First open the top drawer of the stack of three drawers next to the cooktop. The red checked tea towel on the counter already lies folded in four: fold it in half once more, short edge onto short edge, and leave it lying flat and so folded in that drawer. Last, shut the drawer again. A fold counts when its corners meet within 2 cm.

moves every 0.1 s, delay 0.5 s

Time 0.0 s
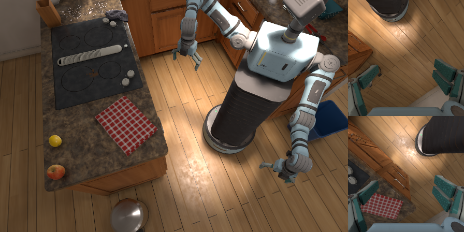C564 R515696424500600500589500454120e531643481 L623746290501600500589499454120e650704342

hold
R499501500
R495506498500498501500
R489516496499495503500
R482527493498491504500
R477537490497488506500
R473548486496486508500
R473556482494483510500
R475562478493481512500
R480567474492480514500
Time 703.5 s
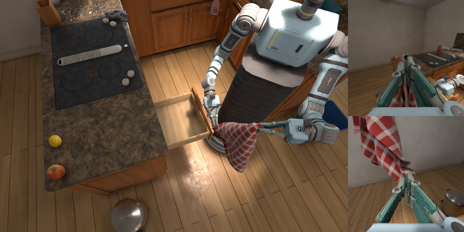C564 R555736354512522403401514491003e573721465 L583668318401506513513501599003e662701354

hold
L500500500
hold
hold
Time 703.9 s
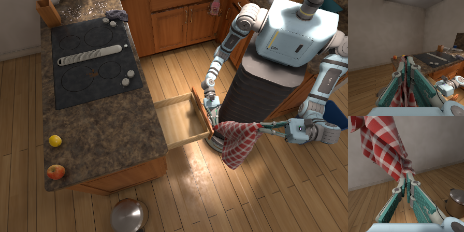C564 R555736354513521403402517490003e573722464 L583667318401507513513501599003e661700354

hold
hold
hold
hold
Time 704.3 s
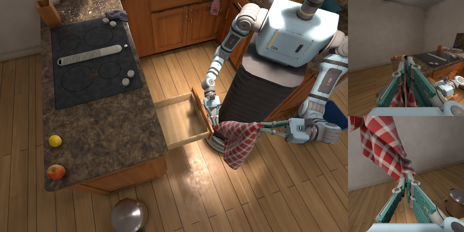C564 R556736354513521403402517490003e573722464 L583667318401507513513501599003e662700354

hold
hold
hold
hold
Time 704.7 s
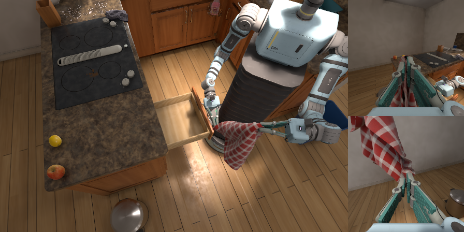C564 R556736354513521403402517490003e573722464 L583667318401507513513501599003e661700354

hold
hold
hold
hold
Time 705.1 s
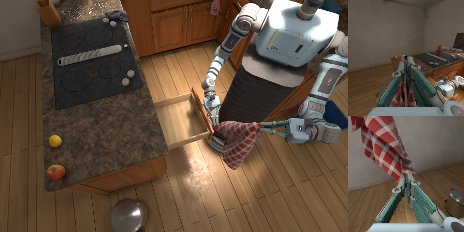C564 R556736354513521403402517490003e573722464 L583667318401507513513501599003e661700354

hold
R507502500500499500500
R515504500499499500500
R519506499499498499500
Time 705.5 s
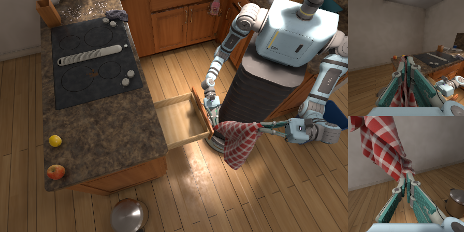C564 R556736354513521403402517490003e573722464 L583667318401507513513501599003e661700354

R519506499499498499500
R518506500499498500500
R518506500499498500500
R518506499499497500500
R517506497498497500500
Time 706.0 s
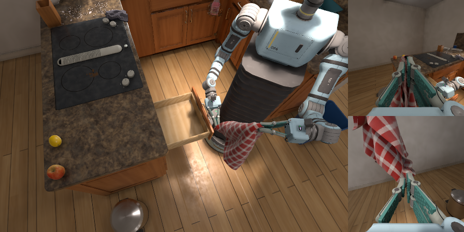C564 R558737354514520403402517489003e576722464 L583667318401507513513501599003e661700354

R517506495498496499500
R517506492498494499500
R516505490498494499500
R515505489497494499500
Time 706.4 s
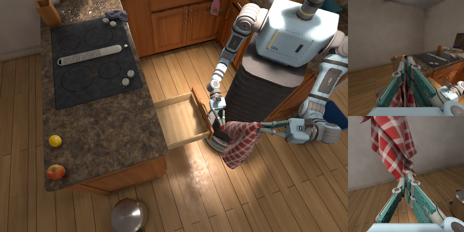C564 R566740354516519403402517487003e583723463 L583667318401507513513501599003e661700354

R515505488497493499500
R514504488498493499500
R514504489498494499500
R513504491498495500500
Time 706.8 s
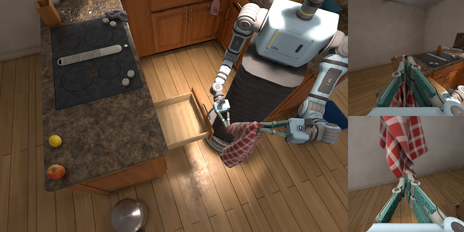C564 R574742351522515404403517481003e587724460 L583667318401507513513501599003e661700354

R509503495499496500500
hold
hold
hold
